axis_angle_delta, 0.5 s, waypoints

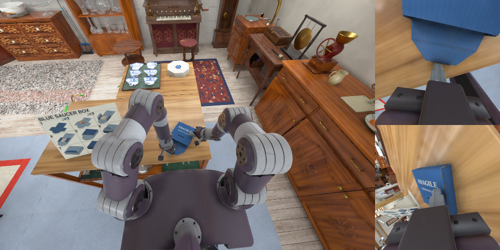R 442 -66 47, 44 58 -69, -40 -55 -73, 0. L 327 88 24, 0 0 -100, -54 -84 0, 0. Base. Camera 10 -6 815, 55 -4 -83, -8 -100 0

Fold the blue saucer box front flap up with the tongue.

right position: -0.2 0.1 -0.6; rotation: -0.48 0.84 0.25 0.9; gripper: 0.0
left position: 0.3 -0.3 -0.2; rotation: -0.50 -0.79 -0.34 0.2; gripper: 0.0
base: 0.0 0.0 0.0
